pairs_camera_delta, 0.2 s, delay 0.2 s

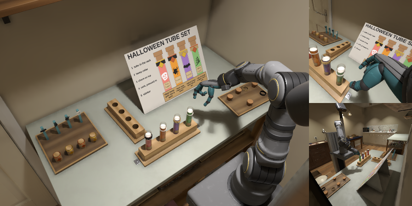R 190 -13 1072, -33 83 46, -67 -55 51, 28, tips 13 11 104, 13 67 106, 5 36 62. Base. Camera 960, 0 -67 -74

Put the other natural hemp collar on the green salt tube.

position x=+87 y=-34 z=+64 rotation rx=+1.9 ry=+16.2 rz=+13.3 grip=+1 thumb thumb_x=+0 thumb_y=+0 thumb_z=+0 index index_x=+0 index_y=+0 index_z=+0 middle middle_x=+0 middle_y=+0 middle_z=-1 | base forward=+0 left=+0 turn_left=+0.0
